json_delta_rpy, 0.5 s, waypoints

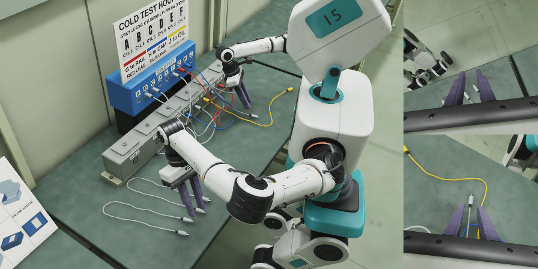R 342 -349 78, -45 -3 -89, -6 100 0, 32. L 371 347 201, -32 19 -93, 50 87 0, 27. Base. Camera 185 977 1103, 19 -71 -68, -96 -28 1

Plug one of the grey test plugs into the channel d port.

{"right": {"position": {"x": -16.4, "y": -0.4, "z": -25.5}, "rotation": {"roll": 0.3, "pitch": -3.8, "yaw": -0.3}, "grip": 0.17}, "left": {"position": {"x": -0.2, "y": 0.1, "z": -0.5}}}
